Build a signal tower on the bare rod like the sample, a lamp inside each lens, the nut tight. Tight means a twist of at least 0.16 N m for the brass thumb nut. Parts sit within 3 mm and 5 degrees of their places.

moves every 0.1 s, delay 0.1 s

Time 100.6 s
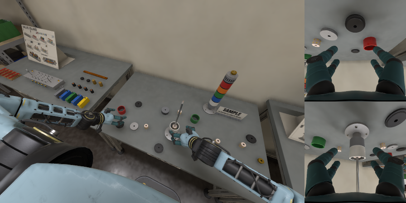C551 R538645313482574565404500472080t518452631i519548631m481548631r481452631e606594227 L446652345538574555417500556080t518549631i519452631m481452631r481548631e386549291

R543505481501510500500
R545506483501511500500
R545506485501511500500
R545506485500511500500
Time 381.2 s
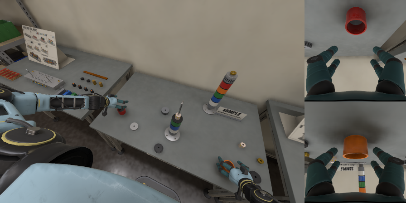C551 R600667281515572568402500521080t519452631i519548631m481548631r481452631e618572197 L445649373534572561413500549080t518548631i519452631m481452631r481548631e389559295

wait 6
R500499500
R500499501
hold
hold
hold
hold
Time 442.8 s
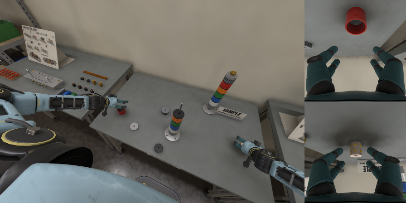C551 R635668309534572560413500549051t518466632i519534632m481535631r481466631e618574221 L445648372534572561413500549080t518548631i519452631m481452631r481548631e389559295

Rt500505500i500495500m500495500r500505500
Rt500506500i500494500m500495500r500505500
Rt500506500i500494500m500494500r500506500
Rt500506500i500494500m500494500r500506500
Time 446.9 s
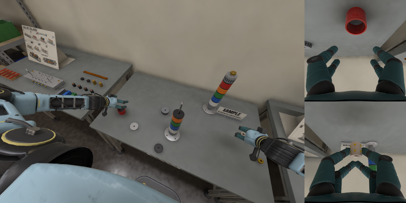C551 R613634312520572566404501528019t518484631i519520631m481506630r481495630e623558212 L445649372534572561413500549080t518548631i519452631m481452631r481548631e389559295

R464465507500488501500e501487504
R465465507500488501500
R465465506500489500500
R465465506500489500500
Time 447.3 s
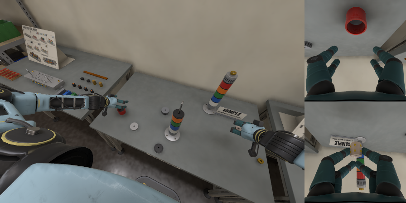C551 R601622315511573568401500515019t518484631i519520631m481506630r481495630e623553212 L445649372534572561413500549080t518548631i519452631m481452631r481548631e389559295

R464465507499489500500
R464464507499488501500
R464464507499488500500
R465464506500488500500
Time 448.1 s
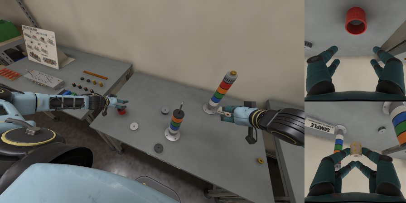C551 R577599320493573568401500490019t518484631i519520631m481506630r481495630e623545221 L445648372534572561413500549080t518548631i519452631m481452631r481548631e389559295

R466465505500488500500
R465465505500488500500
R464467505500489500500
R461471506500491500500i500478491
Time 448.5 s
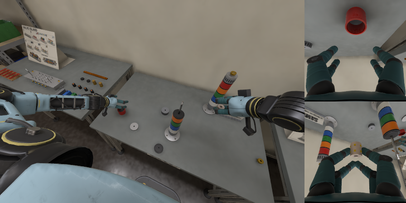C551 R566588322484574566403500477019t518484631i519520631m481506630r481495630e621540227 L445649372534572561413500549080t518548631i519452631m481452631r481548631e389559295

R458476508500494500500
R454483509e484484536
R452489510e480485539
R450495509e477487540
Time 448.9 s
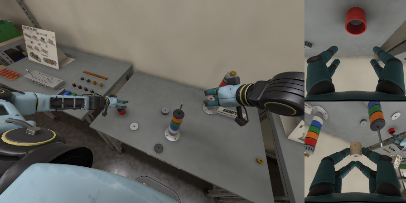C551 R551580325480574564405500470019t518484631i519519631m481506630r481495630e616535238 L445649372534572561413500549080t518548631i519452631m481452631r481548631e389559295

R451499507e476490539
R457503505
R466506505
R479509503
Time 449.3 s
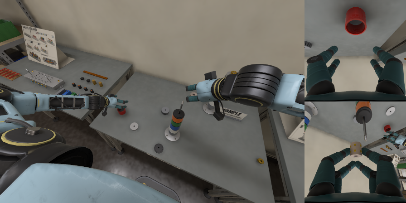C551 R537579328480574564405501470019t518484631i519519631m481506630r481495630e610532248 L445648372534572561413500549080t518548631i519452631m481452631r481548631e389558294

R490509500
R498507499
hold
hold
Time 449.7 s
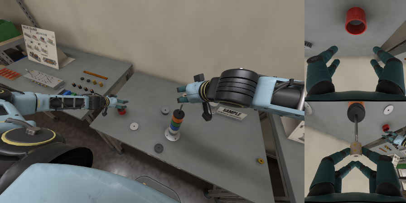C552 R531587326479574564405500469019t518484631i519519631m481506630r481495630e607537251 L444653369534572561412500548080t518548631i519452631m481452631r481548631e389563290

hold
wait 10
R500500498
R499501498
hold
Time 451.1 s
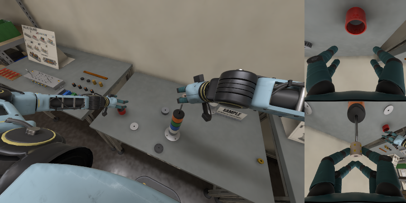C551 R532583329480574564405500470019t518484631i519519631m481506630r481495630e607533253 L445649372534572561413500549080t518548631i519452631m481452631r481548631e389559295

R499501498
R500501498
R500502498
hold
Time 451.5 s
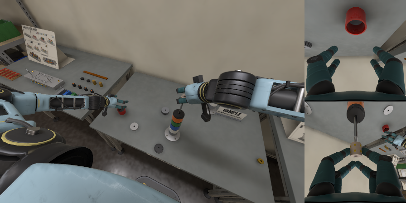C551 R531584329480574565405500470019t518484631i519519631m481506630r481495630e607533253 L445649372534572561413500549080t518548631i519452631m481452631r481548631e389559295

hold
hold
hold
hold
hold
R501499498
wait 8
R501500499
R501501499
R501502499
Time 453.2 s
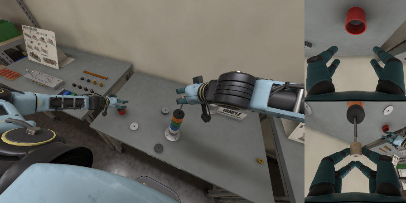C551 R531584329480574564405500470019t518484631i519519631m481506630r481495630e607533253 L445649372534572561413500549080t518548631i519452631m481452631r481548631e389559295

R501503499
R501504499
R501504498
R500504498
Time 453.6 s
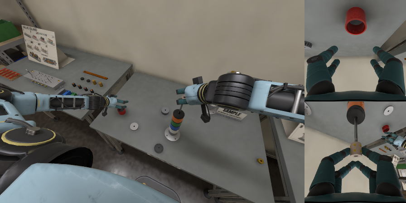C551 R532585329480574564405500470019t518484631i519519631m481506630r481495630e607534253 L445649372534572561413500549080t518548631i519452631m481452631r481548631e389559295

R500504498
R500504498
R500504498
R501504498
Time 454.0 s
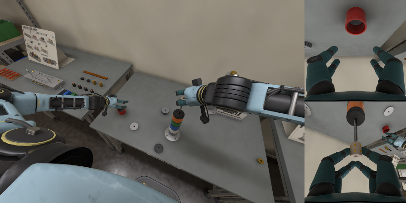C551 R532587329480574564405500470019t518484631i519519631m481506630r481495630e607535253 L445649372534572561413500549080t518548631i519452631m481452631r481548631e389559295

R500504498
R501503498
R501503499
R501504499
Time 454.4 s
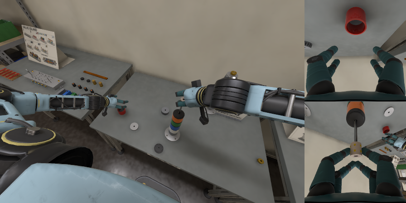C551 R531588329480574565405500470019t518484631i519519631m481506630r481495630e607535254 L445649372534572561413500549080t518548631i519452631m481452631r481548631e389559295

R501504499
R501504498
R501503498
R501503498t501512495i500478490
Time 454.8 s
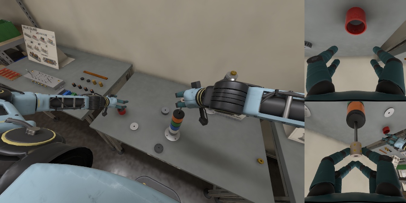C551 R532590329480574564405500470019t518484631i519519631m481506630r481495630e607536254 L445649372534572561413500549080t518548631i519452631m481452631r481548631e389559295

R501503499
R501503499
R501503498
R501504498
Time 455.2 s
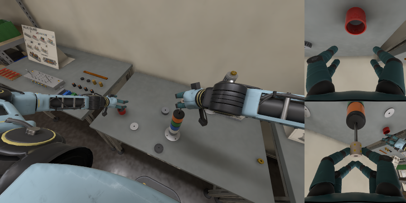C551 R532591329480574564405500470018t519484631i519519631m481506630r481495630e607537254 L445649372534572561413500549080t518548631i519452631m481452631r481548631e389559294

R501504498
R501504499
hold
hold
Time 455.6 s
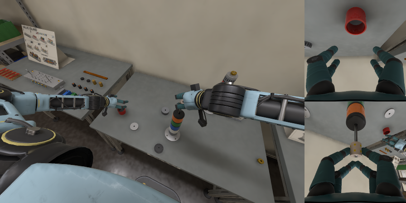C551 R532592329480574565405500470018t519484631i519519631m481506630r481495630e607538254 L445649372534572561413500549080t518548631i519452631m481452631r481548631e389559294

hold
hold
R501501498
R501503498
R501508497
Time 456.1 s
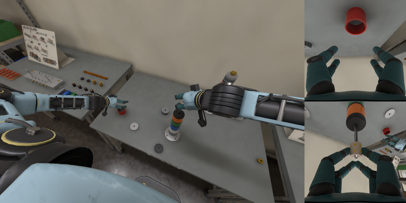C551 R532592329480574565405500470018t519484631i519519631m481506630r481495630e607538254 L445649372534572561413500549080t518548631i519452631m481452631r481548631e389559295

R500512497
R500516497
R501518498
R501518498e499508503
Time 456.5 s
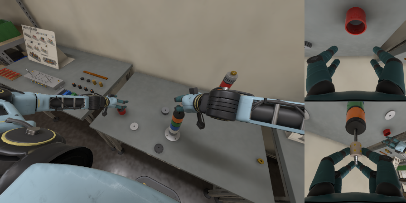C552 R531602326479574564405500469018t519484631i519519631m481506630r481495630e607545253 L444653369534572561413500548080t518548631i519452631m481452631r481548631e389563290

R501518499e499507503
R501517499
R500515499
R500511498
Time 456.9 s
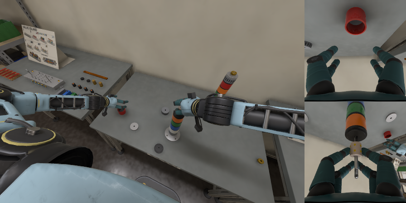C551 R532603329480574564405500470018t519484631i519519631m481506630r481495630e607543256 L445649372534572561413500549080t518548631i519452631m481452631r481548631e389559295

R500508498t499512496i501478491
Ri501478491
Ri501478491
Ri502478491
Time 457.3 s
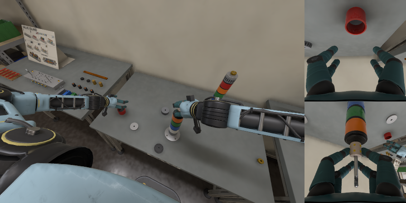C552 R530610326479574564405500469019t518484631i519519631m481506630r481495630e606549255 L444653369534572561413500548080t518548631i519452631m481452631r481548631e388563291

Ri502478490
Ri502478490
Ri502478491
R501500499i501479491
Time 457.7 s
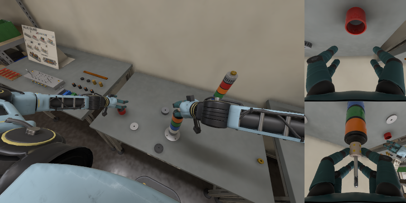C551 R531606329480574564405500470018t518483631i519518631m481506630r481495630e606545256 L445649372534572561413500549080t518548631i519452631m481452631r481548631e389559295

R501501498i501479491
R501502498i501479491
R501503498i501479491
R501503499i501479491
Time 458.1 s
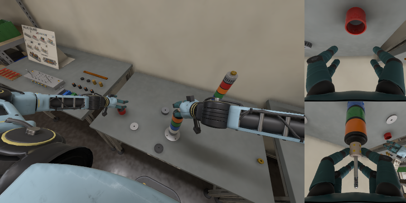C551 R531606329480574564405500470019t518483631i519518631m481506630r481495630e606545256 L445649372534572561413500549080t518548631i519452631m481452631r481548631e389559295

R501503499i501479491
R501503499i501479491
Ri501479491
R501502498i501479491
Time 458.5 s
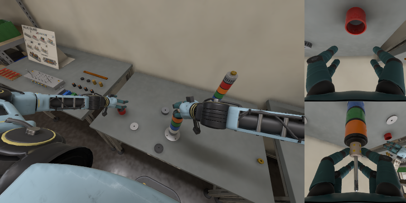C551 R532607329480574564405500470019t518483631i519519631m481506630r481495630e606546257 L445649372534572561413500549080t518548631i519452631m481452631r481548631e389559295

R501503498i501479491
R501503498i501479491
R501499499i501479491
R501499499i501479491
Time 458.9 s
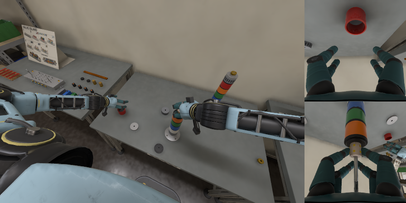C551 R532608329480574565405500470018t518483631i519518631m481506630r481495630e607546257 L445649372534572561413500549080t518548631i519452631m481452631r481548631e389559295

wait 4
Ri501480492m500484492
Rt500506498i501490497m500492496r500508496
Rt500499500i500501500m500501500r500499500
Rt500497500i500502500m500502500r500498500
Rt500496500i500504500m500504500r500496500
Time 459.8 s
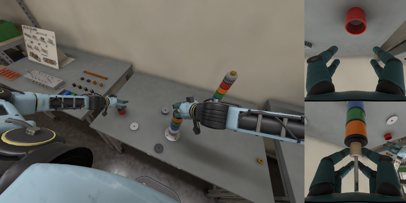C551 R532608329480574564405500470022t518482631i519520631m481507630r481493630e606546257 L445649372534572561413500549080t518548631i519452631m481452631r481548631e389559295

Rt500489499i500511499m500517500r500483500
Rt500479500i500524500m500529501r500471501
Rt501472500i500530500m500536501r500464501
Rt501481500i500520500m500527500r500473500
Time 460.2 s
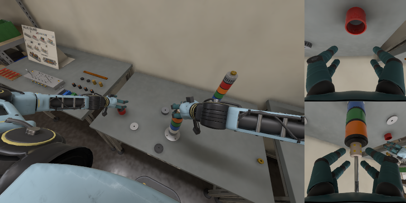C551 R532608329480574564405500470053t518466632i519536631m481527632r481474631e606546257 L445649372534572561413500549080t518548631i519452631m481452631r481548631e389559295

Ri500507499
Rr500493499
Ri500499500
hold
hold
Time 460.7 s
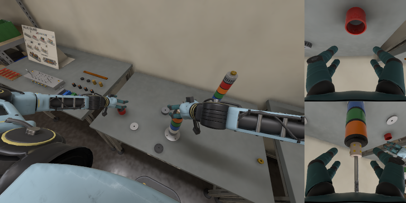C551 R532608329480574564405500470080t519452631i519548631m481548631r481453631e606546257 L445649372534572561413500549080t518548631i519452631m481452631r481548631e389559295

R502499495
R503499491
R506498483
R508498476
R511496467
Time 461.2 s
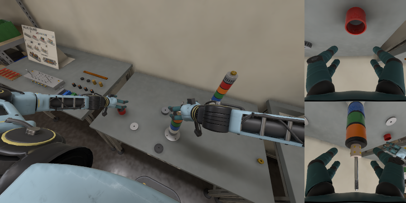C552 R532611322479574564405500469080t519452631i519548631m481548631r481452631e609550252 L444653369534572561413500548080t518548631i519452631m481452631r481548631e388563290

R514496461
R520498459498500500500
R528503463495501500500
R535510472493502499500
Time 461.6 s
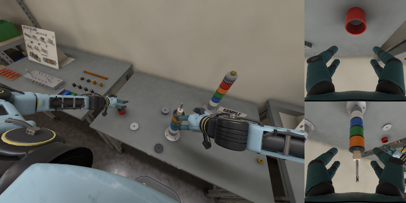C551 R539607312480575564405500470080t519452631i519548631m481548631r481452631e616546243 L445649372535572561413500549080t518548631i519452631m481452631r481548631e389559295

R540516481492503499500
R543519488491503498500
R544519492491503498500e510497472
R544518492492503498500e508496473
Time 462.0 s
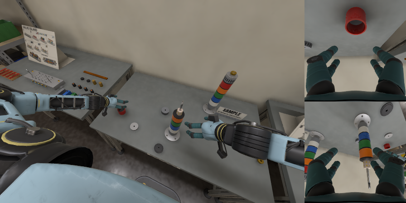C551 R553612307483581557404499473080t519452631i519548631m481548631r481452631e620546232 L445649372534572561413500549080t518548631i519452631m481452631r481548631e389559295

R543517492492503498500
R543518491492503498500
R544518491492503498500
R545520491492503498500
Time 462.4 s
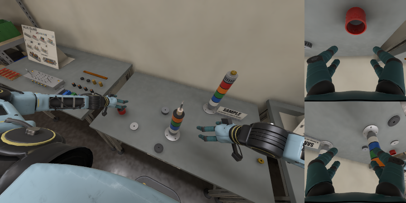C551 R567618305486586550403498476080t519452631i519548631m481548631r481452631e622545224 L445648372534572561413500549080t518548631i519452631m481452631r481548631e389558295

R545520491492503498500
R544521491491503498500
R543521491491503498500
R543521492492503498500
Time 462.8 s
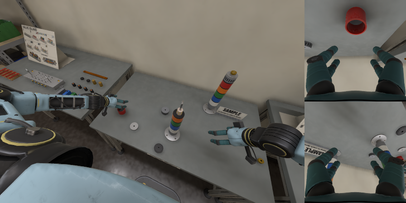C551 R580624302489590543402498479080t519452631i519548631m481548631r481452631e623546219 L445648372534572561413500549080t518548631i519452631m481452631r481548631e389558295

R543520493492503498500
R543519494492503498500
R543519493492503498500
R543520492492503498500
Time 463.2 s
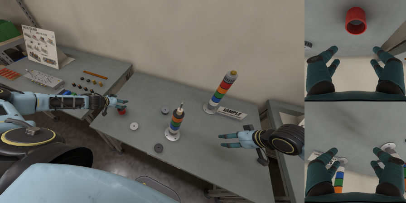C551 R596632300492594533402498483080t519452631i519548631m481548631r481452631e623548216 L445648372534572561413500549080t518548631i519452631m481452631r481548631e389558295

R544521492492503498500
R544521491492503498500
R544521491492503498500
R543519491492502498500
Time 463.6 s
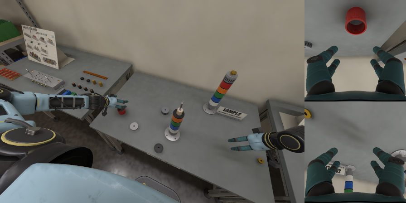C551 R611639297494597525401498486080t519452631i519548631m481548631r481452631e623550217 L445648372534572561413500549080t518548631i519452631m481452631r481548631e389558295

R543519491492502498500
R543518492492503498500
R544519493492503498500
R544520492492503497500
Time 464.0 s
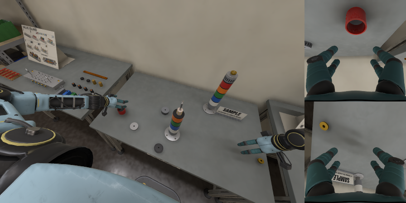C551 R625646295496599515401498489080t519452631i519548631m481548631r481452631e623552220 L445648372534572561413500549080t518548631i519452631m481452631r481548631e389558295

R545520491492503497500
R544520492492503497500
R542519493492503498500e492512525
R537517494493502498500
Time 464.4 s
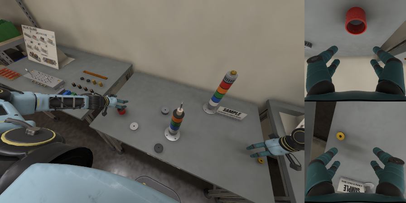C551 R638652292498600507400499492080t519452631i519548631m481548631r481452631e622555225 L445648372534572561413500549080t518548631i519452631m481452631r481548631e389558295

R531515494494502498500
R522511495
R515507496498501498500
R509503497
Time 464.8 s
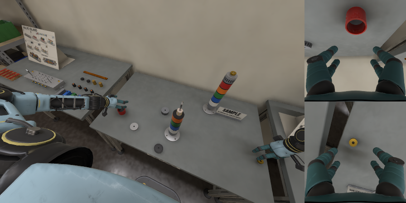C552 R648662289499600500400499493080t519452631i519548631m481548631r481452631e619566231 L443653369534572561413500548080t518548631i519452631m481452631r481548631e388563291

hold
hold
hold
hold
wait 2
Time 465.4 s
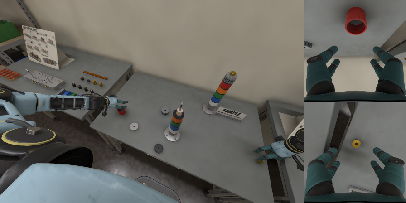C552 R649663289501600500400501493080t519452631i519548631m481548631r481452631e619566232 L443653369534572561413500548080t518548631i519452631m481452631r481548631e388563291

R499499499
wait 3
L500501499
L500504499
L500508499
L500512498
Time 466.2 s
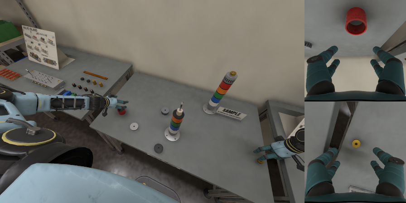C551 R650658290501600500400501494080t519452631i519548631m481548631r481452631e619562233 L445650372534572561413500549080t518548631i519452631m481452631r481548631e389559295

L500516498
L500519497
L499521498
L499521498
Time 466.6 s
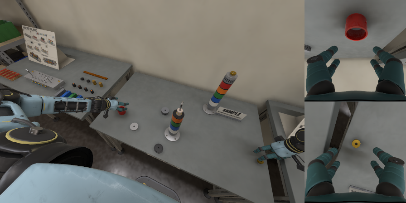C552 R649662289501600500400501493080t519452631i519548631m481548631r481452631e619566231 L444660369534572561413500549080t518548631i519452631m481452631r481548631e390568292

L499520498
L500519498
L500518498
L499516499
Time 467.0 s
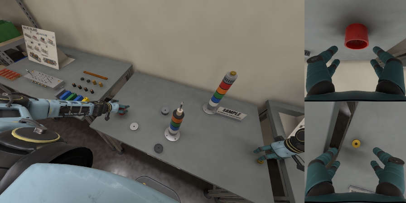C552 R649662289501600500400501493080t519452631i519548631m481548631r481452631e619566231 L443666369534572561413500549080t518548631i519452631m481452631r481548631e391571293

L500512499
L500508499
hold
hold
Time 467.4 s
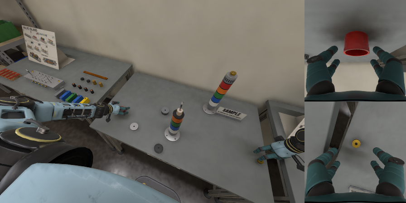C552 R649663289501600500400501493080t519452631i519548631m481548631r481452631e619566231 L444670369534572561413500549080t518548631i519452631m481452631r481548631e393576293

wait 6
L499500499
L498500500
L497499500
L497499500
hold
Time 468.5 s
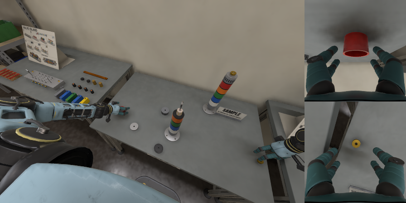C552 R649663289501600500400501493080t519452631i519548631m481548631r481452631e619566231 L443671369534572561413500548080t518548631i519452631m481452631r481548631e393576293

hold
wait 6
Lt501496500i500504500m500505500r500496500
hold
Lt500496500m500505500r500496500
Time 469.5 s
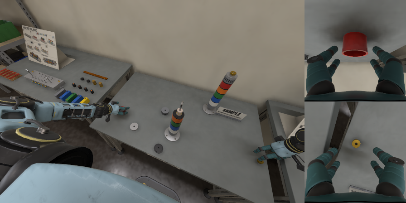C552 R649663289501600500400501493080t519452631i519548631m481548631r481452631e619566231 L443671369534572561413500548075t519546631i519454631m481455631r481546631e393576293

Lt500496500i500504500m500505500r500496500
Lt500496500i500504500m500505500r500496500
Lt500496500i500504500m500505500r500496500
Lt500495500i500504500m500505500r500496500
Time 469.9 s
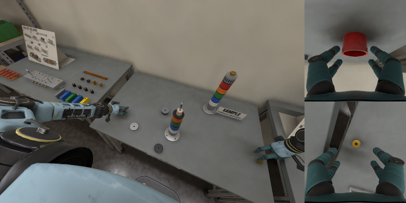C552 R649663289501600500400501493080t519452631i519548631m481548631r481452631e619566231 L443671369534572561413500548066t519541631i519458631m481460631r481541631e393576293

Lt500495500i500504500m500505500r500495500
Lt500495500i500504500m500505500
Lt500495500i500504500m500505500r500495500
Lt500495500i500505500m500505500r500495500
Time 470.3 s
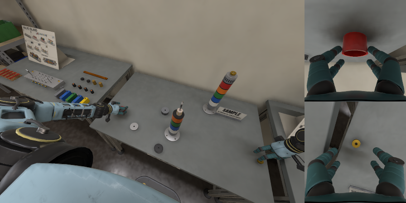C552 R649663289501600500400501493080t519452631i519548631m481548631r481452631e619566231 L443671369534572561413500548056t519535631i519463631m481466631r481537631e393576293

Lt500495500i500505500m500505500r500495500
Lt500499500i500501500m500505500r500495500
Lm500505500r500495500
Lm500505500r500495500
